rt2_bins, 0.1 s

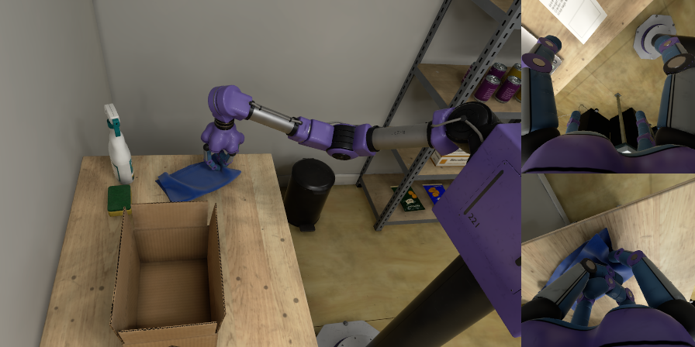R 608 -559 25, 0 0 -100, -39 92 0, 0, tips 0 23 145, 14 -1 180, 0 -24 102, -12 1 179. L 444 406 299, 0 0 -100, 0 -100 0, 195, tips 0 110 179, 110 0 179, 0 -110 179, -110 0 179. Camera 781 300 940, -24 -64 -73, -97 21 13

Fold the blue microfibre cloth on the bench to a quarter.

0 118 126 130 128 128 126 255 128 128 128 128 128 128 128 128 128 128 128 128 128 128 128 128 128 128 0 128 128 128 128 128 128 128 128 128 128 128 128
